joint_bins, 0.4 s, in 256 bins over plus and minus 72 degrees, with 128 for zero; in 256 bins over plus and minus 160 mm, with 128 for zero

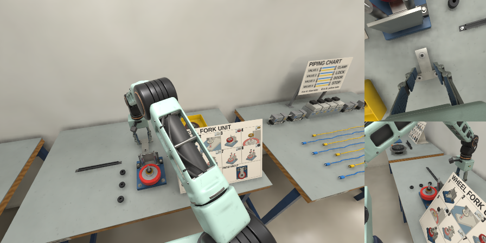R joints -19 58 -1 67 1 56 18, 625 201 54, -1 0 -100, 0 100 0, 55. Torso joints 451. Base. Camera 2 116 715, 73 -17 -66, -23 -97 0

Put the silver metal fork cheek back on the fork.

128 130 128 127 128 127 127 101 128 128 128 128
